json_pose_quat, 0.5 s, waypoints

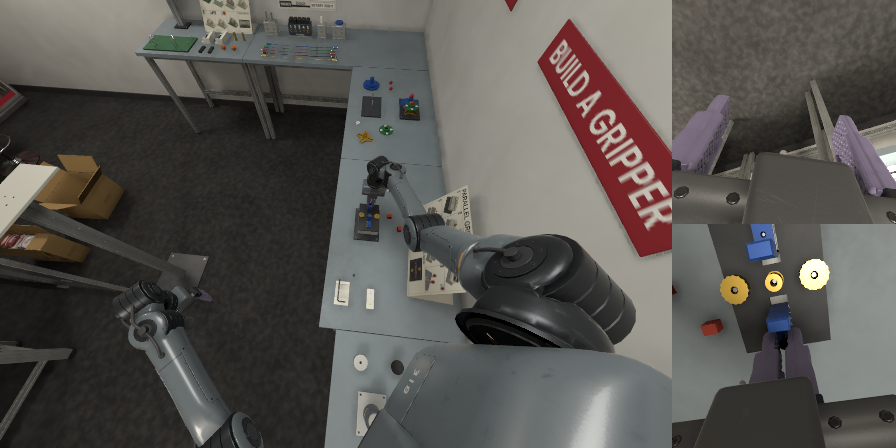R 427 -572 984, -7 11 -99, 84 55 0, 9. L 587 174 1116, 0 0 -100, 0 -100 0, 94. Base. Camera 200 -49 1851, 29 -35 -89, -77 -64 0
{"right": {"position": [0.427, -0.572, 0.984], "rotation": [0.058, -0.474, -0.878, -0.033], "gripper": 0.009}, "left": {"position": [0.587, 0.174, 1.116], "rotation": [0.000, -1.000, 0.000, 0.000], "gripper": 0.094}, "base": [0.000, 0.000, 0.000]}

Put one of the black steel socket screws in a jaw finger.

{"right": {"position": [0.428, -0.572, 0.978], "gripper": 0.000}}
